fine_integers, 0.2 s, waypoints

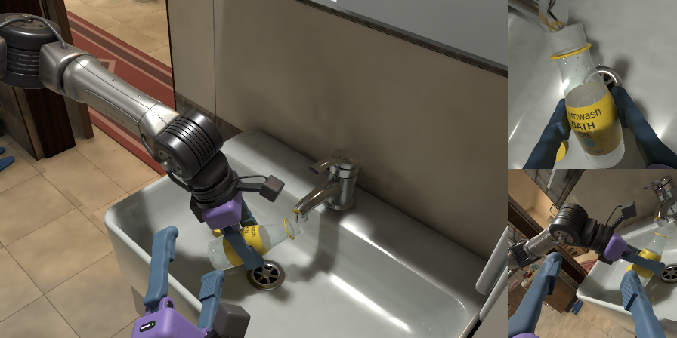R 496 194 968, 3 100 0, 57 -2 -82, 74. L 574 338 837, 42 -2 -91, -3 -100 0, 46. Camera 549 -157 1401, 4 77 -64, 100 -2 3
49624,19435,96779,-15303,-4549,-4933,7370,57420,33835,83668,30564,-430,6764,4621

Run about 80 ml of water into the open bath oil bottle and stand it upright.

49614,19422,96786,-15302,-4550,-4934,7370,57099,33814,83718,30567,-432,6756,3643
